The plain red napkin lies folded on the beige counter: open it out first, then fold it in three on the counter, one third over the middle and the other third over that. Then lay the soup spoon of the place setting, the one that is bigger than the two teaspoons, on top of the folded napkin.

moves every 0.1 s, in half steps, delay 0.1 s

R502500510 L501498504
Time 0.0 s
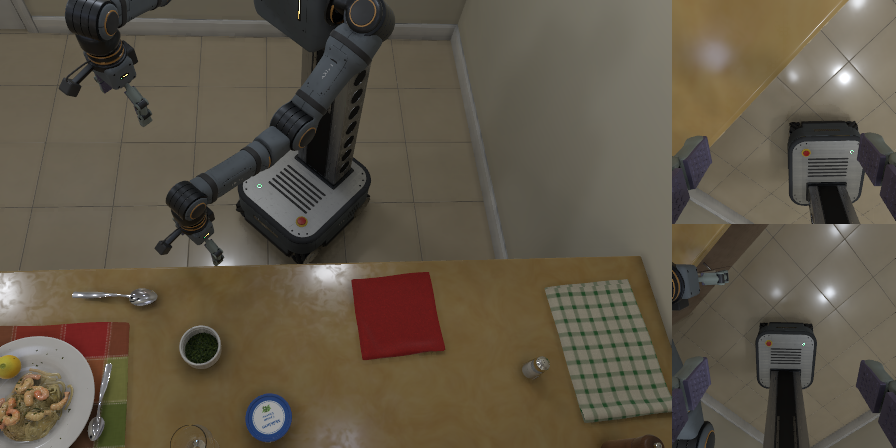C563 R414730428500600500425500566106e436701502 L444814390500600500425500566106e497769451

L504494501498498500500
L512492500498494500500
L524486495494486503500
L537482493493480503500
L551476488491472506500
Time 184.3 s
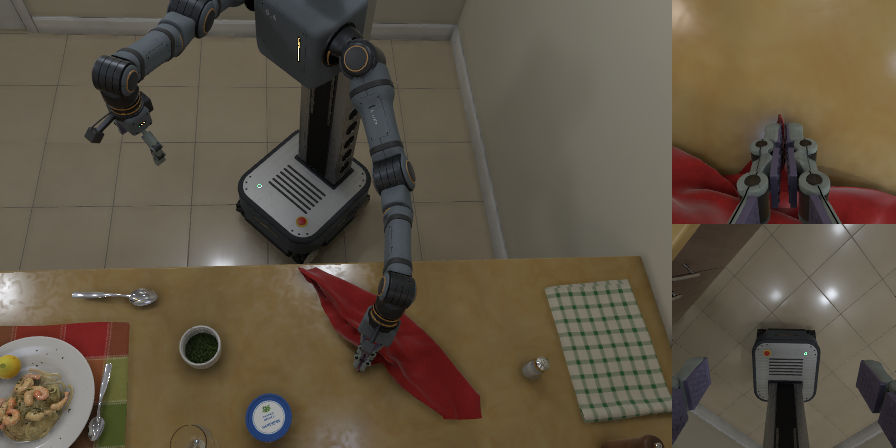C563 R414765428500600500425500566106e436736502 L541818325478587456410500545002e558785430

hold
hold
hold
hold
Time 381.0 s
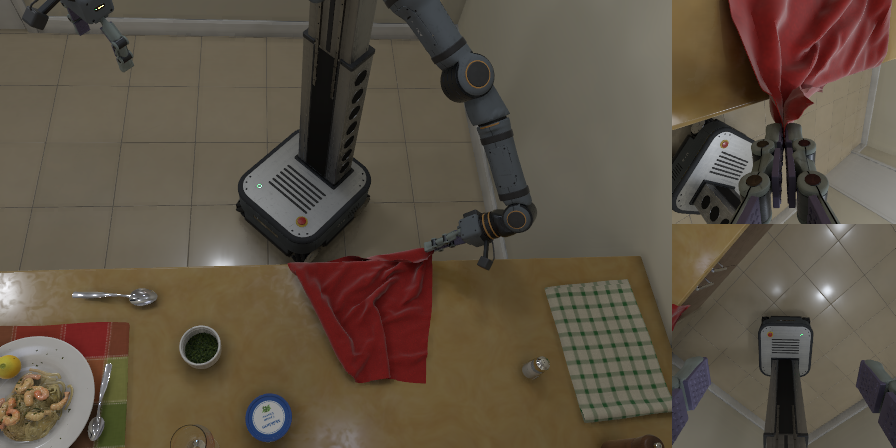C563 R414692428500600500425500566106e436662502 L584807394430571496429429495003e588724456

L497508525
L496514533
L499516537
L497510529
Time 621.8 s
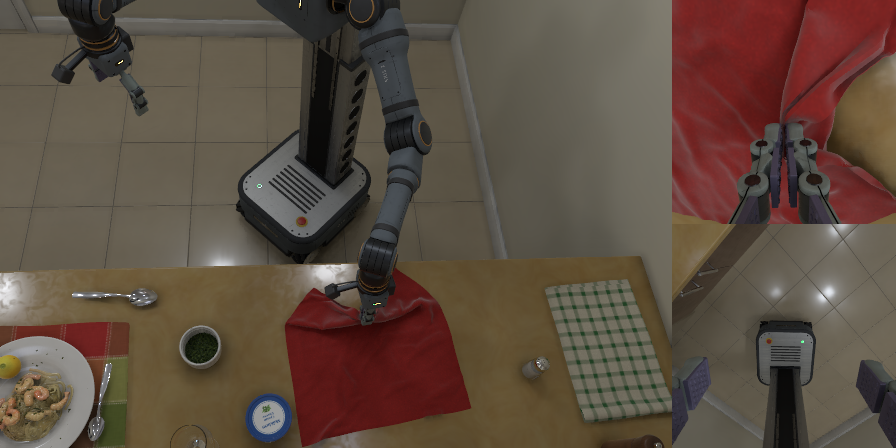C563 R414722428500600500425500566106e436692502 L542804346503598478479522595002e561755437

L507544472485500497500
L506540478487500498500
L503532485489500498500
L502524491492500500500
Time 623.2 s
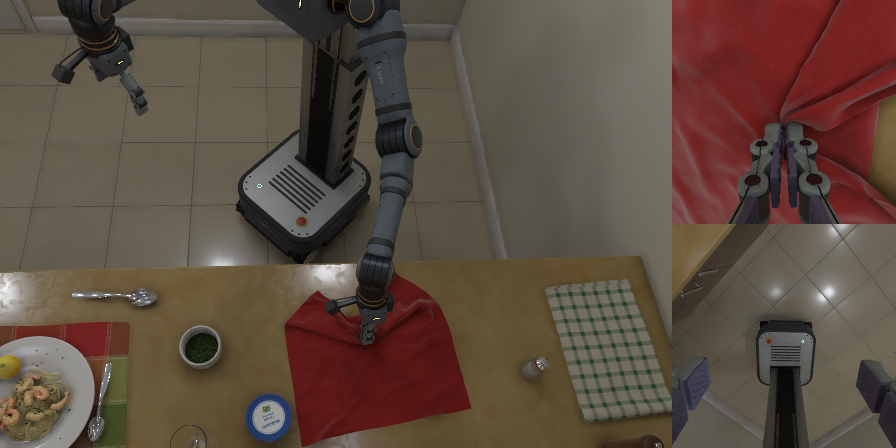C563 R414722428500600500425500566106e436692502 L544815339504595468480532592005e557758437

L506494478
L506496470496500499500
L508494466493500497500
L506486470491500498500
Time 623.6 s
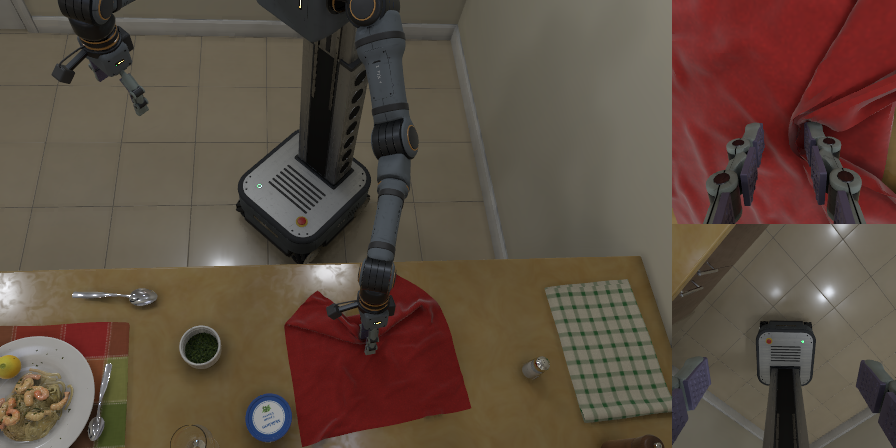C563 R414722428500600500425500566106e436692502 L545814335504595468480532592032e553756435

L506474477491500498500
L502454489
L500440502
L500448508
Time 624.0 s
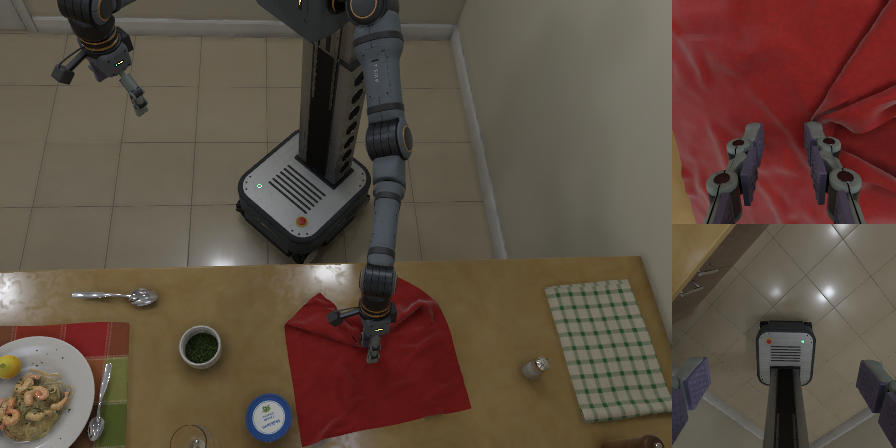C563 R414722428500600500425500566106e436692502 L545812331505593464480536591032e550753433

hold
hold
hold
hold
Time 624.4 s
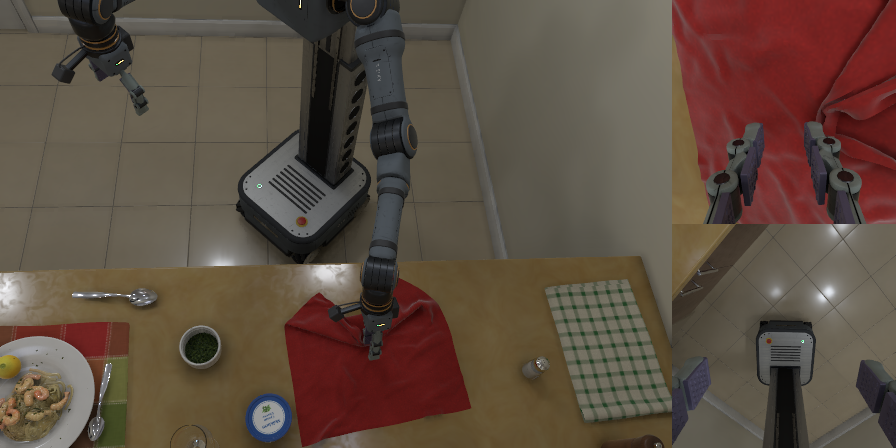C563 R414722428500600500425500566106e436692502 L545806331505593464480537591032e553753433

hold
hold
L503490514502500500500
L507484523506498499500
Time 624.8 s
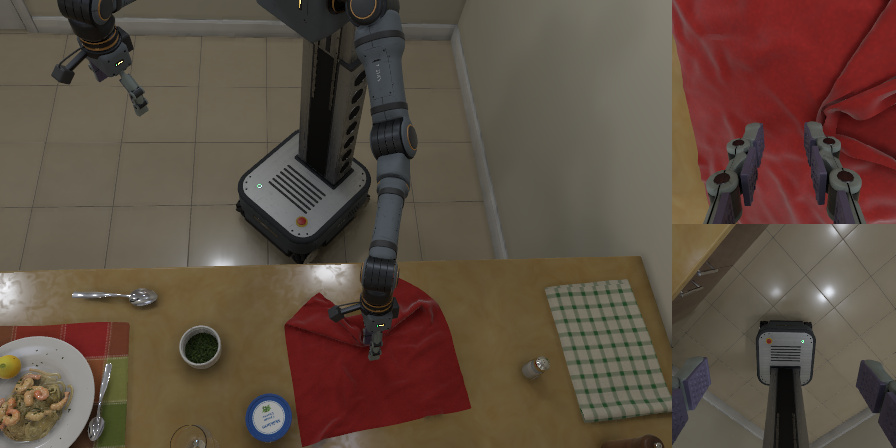C563 R414722428500600500425500566106e436692502 L545806331505593464480537591032e553753433

L513476538510498498500
L520472551516496497500
L527470564522496496500
L531470574526496497500
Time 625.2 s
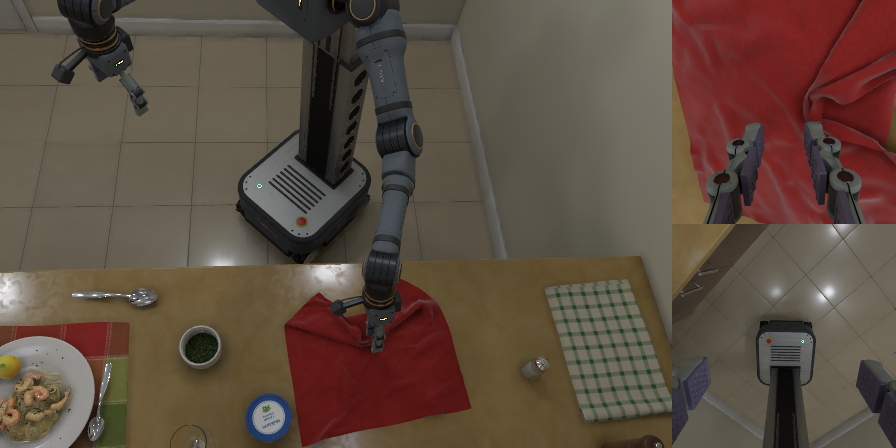C563 R414722428500600500425500566106e436692502 L547803336507595468479532592032e556753434

L534474579530496496500
L534480581530494496500
L534488581527494495500
L534496581524494495500
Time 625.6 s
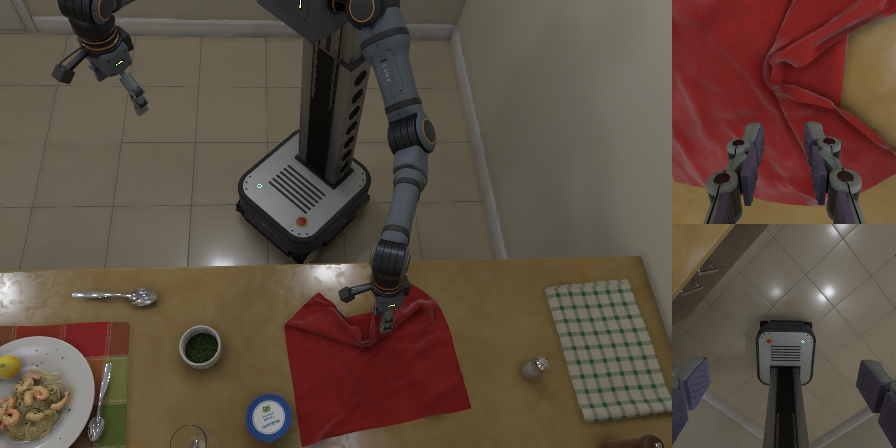C563 R414722428500600500425500566106e436692502 L552800346509598482478520595032e563752436

L534506581522496496500
L536512583520496496500
L536522583520496496500
L536530579518496497500
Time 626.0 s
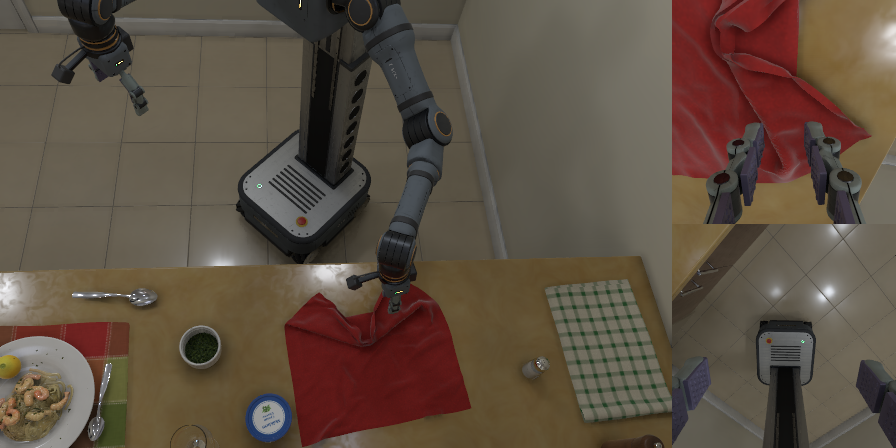C563 R414722428500600500425500566106e436692502 L557801358512599492476510597032e572751440

L532534573518496497500
L529534566516496497500
L525530554512496498500
L519526543510496498500
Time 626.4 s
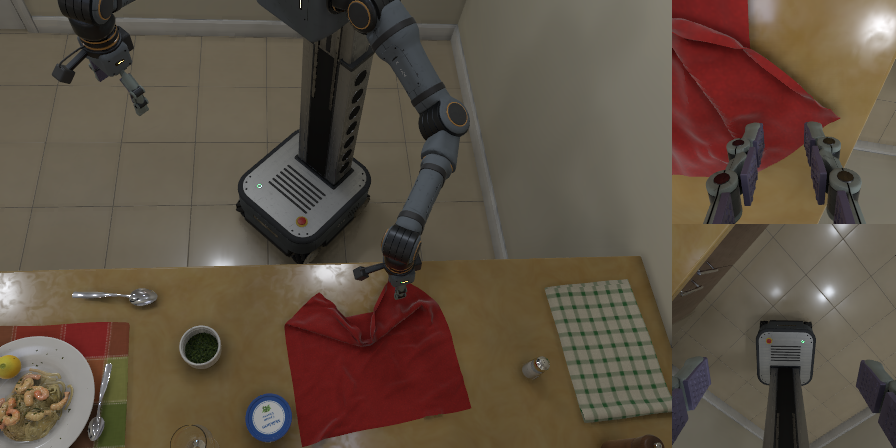C563 R414722428500600500425500566106e436692502 L561806368514599501474503597032e581747444

L512516528
hold
L504500511
hold
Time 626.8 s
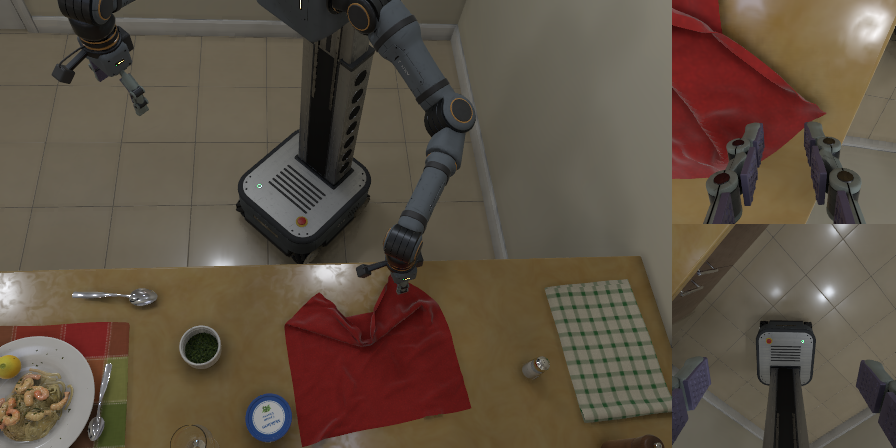C563 R414722428500600500425500566106e436692502 L563809372515599504473500596032e584746446

hold
hold
L500500508
L498504511
L497512515500498500500
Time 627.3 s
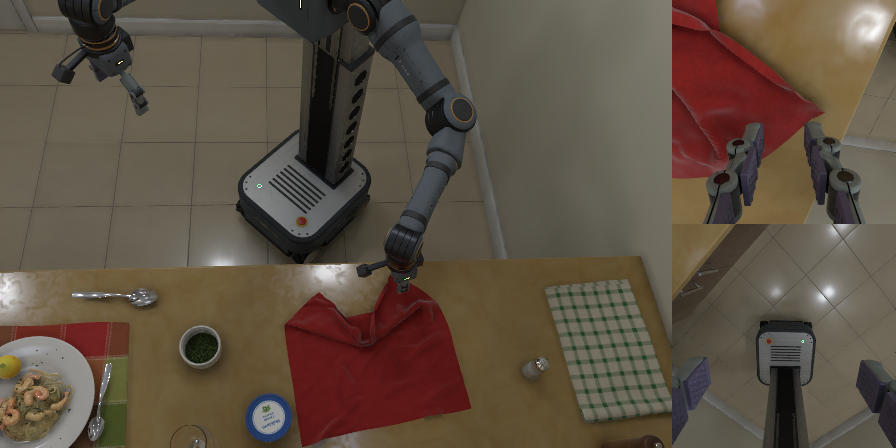C563 R414722428500600500425500566106e436692502 L563810372515599505473500596032e584745446

L495518517500496500500
L494524520
L493528518500494500500
L497528515
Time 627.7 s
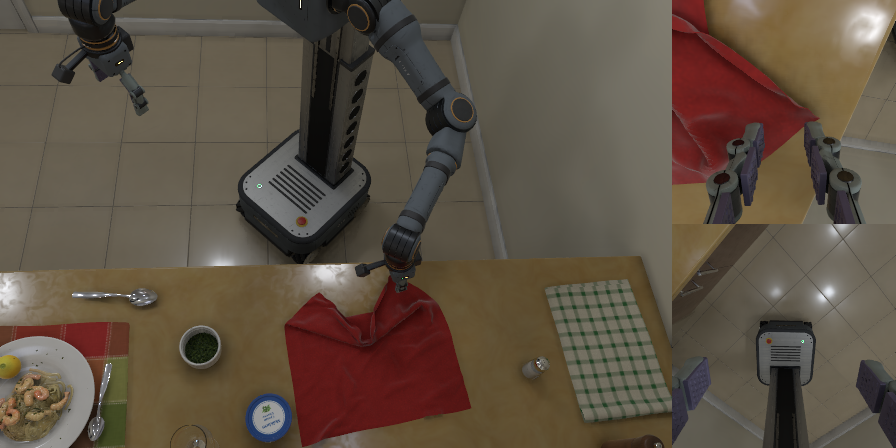C563 R414722428500600500425500566106e436692502 L563812374515599505471499596032e584746446

L498526511
L500522508
L499516506
L501508504
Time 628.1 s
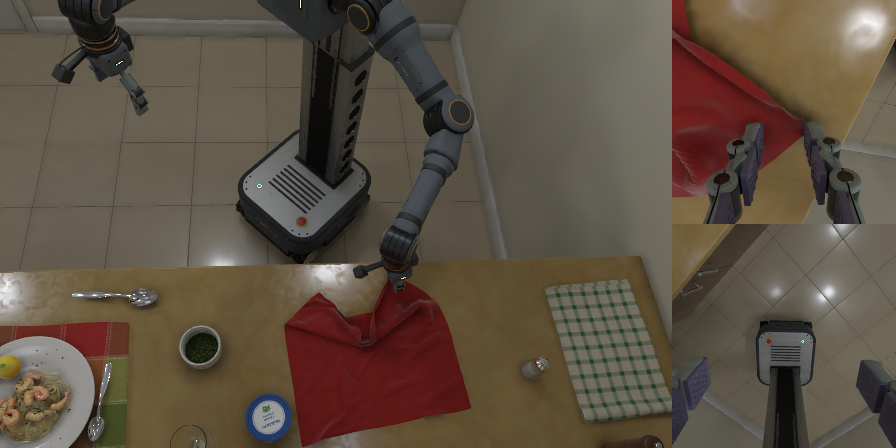C563 R414722428500600500425500566106e436692502 L562817375515599506470499595032e584749447

L501504504
L501500504
hold
hold
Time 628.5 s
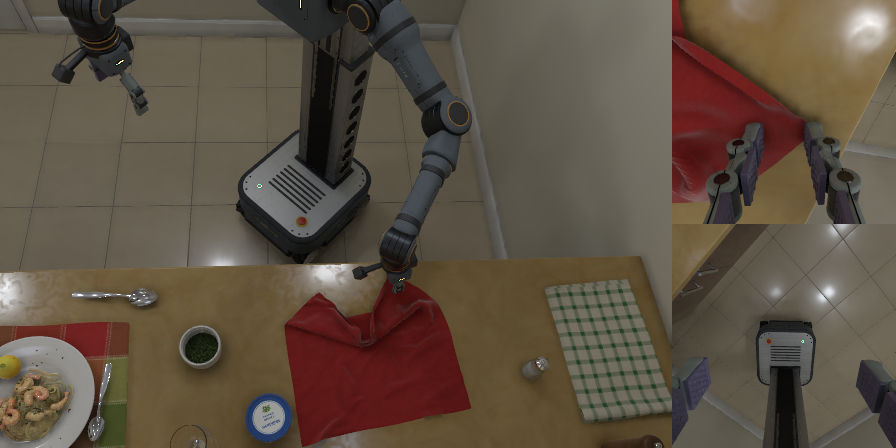C563 R414722428500600500425500566106e436692502 L562818375515599505470499595032e583750448

hold
L501500504
L501502504
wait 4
L504502497500500502490
L504502491500500502490
L506502491500500500490
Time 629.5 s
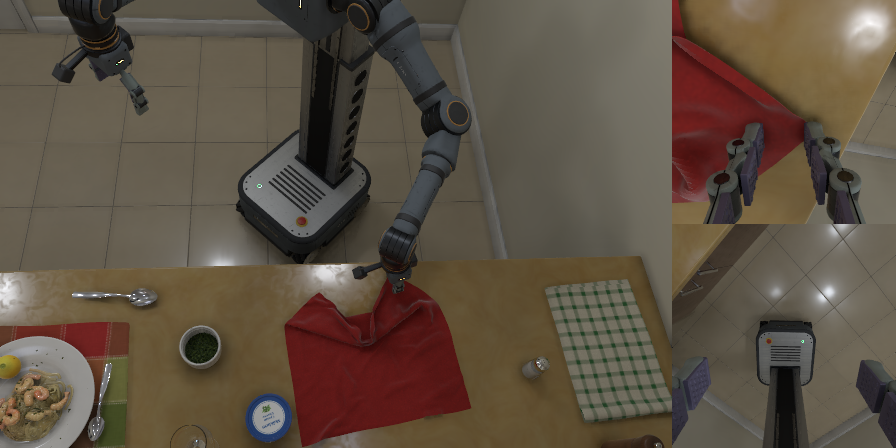C563 R414722429500600500425500566106e436692502 L562818375515599505470500595032e583750447

L503502495500500500490
hold
hold
hold
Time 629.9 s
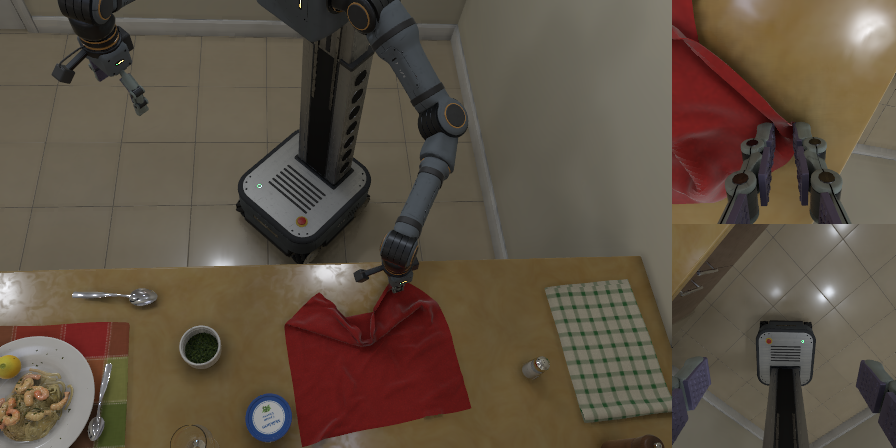C563 R414722428500600500425500566106e436692502 L563818373514599505470500595015e581751447

hold
hold
L504502497500500500493
L504502491500500500493
L506502491500500500493
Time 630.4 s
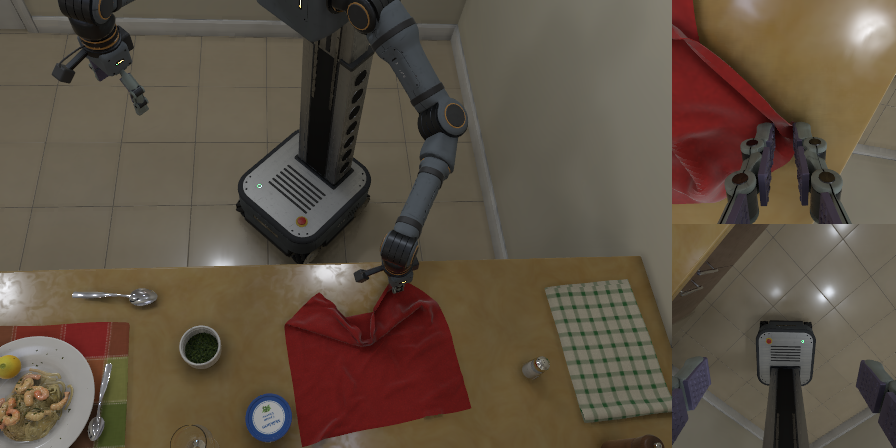C563 R414722428500600500425500566106e436692502 L563818373514599505470500595015e581751447

L503502495500500500494
hold
hold
L501500504500500500495
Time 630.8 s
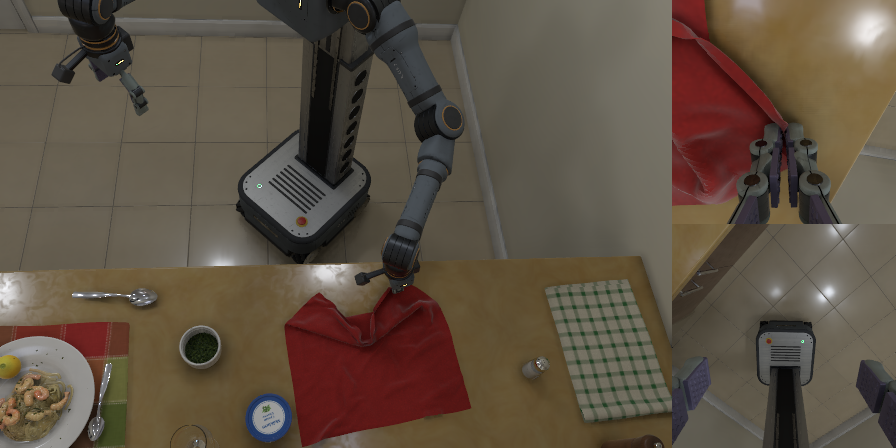C563 R414722428500600500425500566106e436692502 L563818371514599505469500595003e579752446

hold
hold
hold
hold
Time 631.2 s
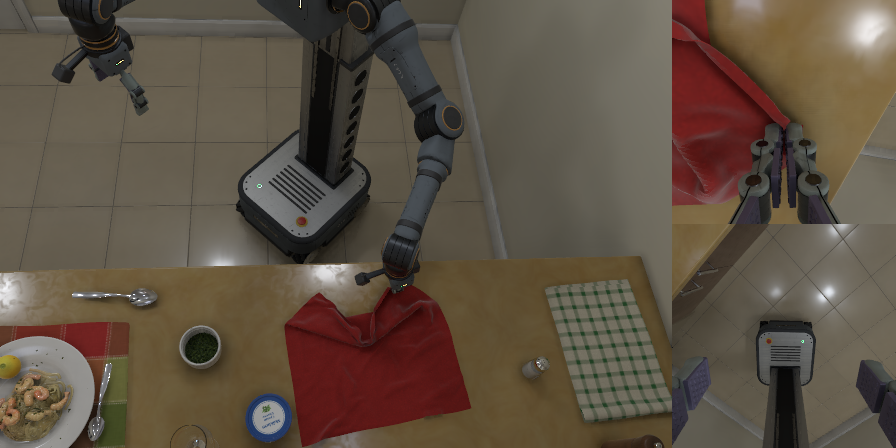C563 R414722428500600500425500566106e436692502 L563818371514599505469500595002e579753446

hold
hold
L503502504
L503504504
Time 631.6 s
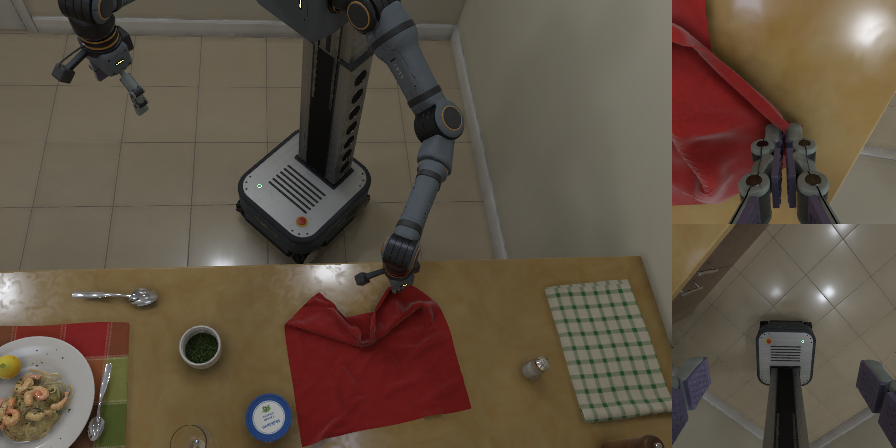C563 R414722428500600500425500566106e436692502 L563818371514599505469499595002e579753446

hold
hold
hold
hold
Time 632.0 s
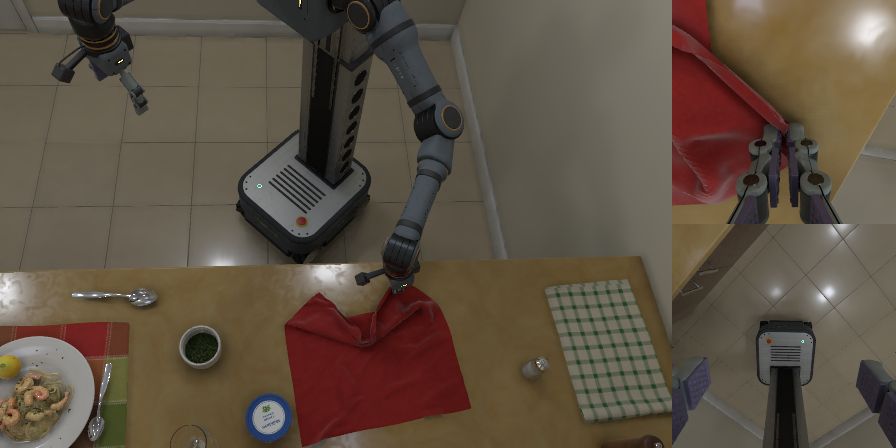C563 R414722429500600500425500566106e436692502 L563818371514599505470500595003e579753446

hold
hold
hold
hold
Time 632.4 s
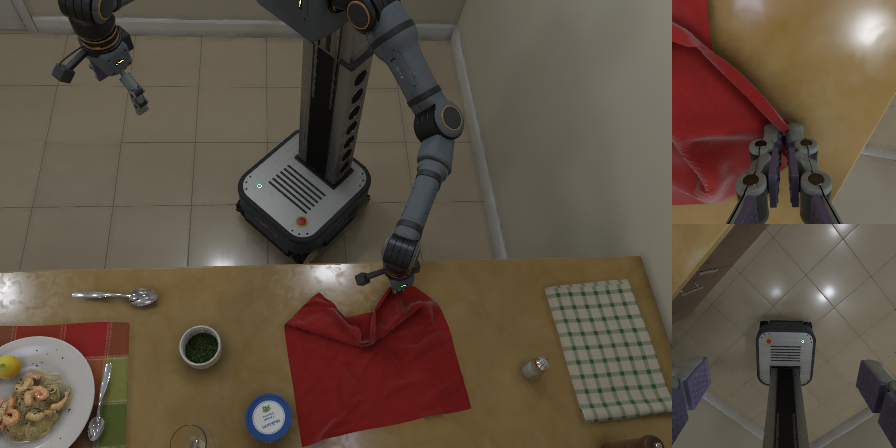C563 R414722429500600500425500566106e436692502 L563818371514599505470500595003e579753446

hold
hold
hold
hold
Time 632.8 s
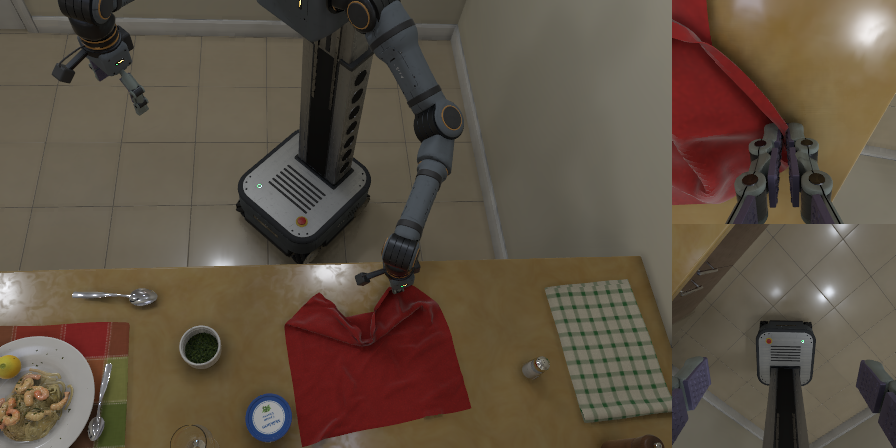C563 R414722429500600500425500566106e436692502 L563819371514599505470500595004e579753446

hold
hold
hold
hold
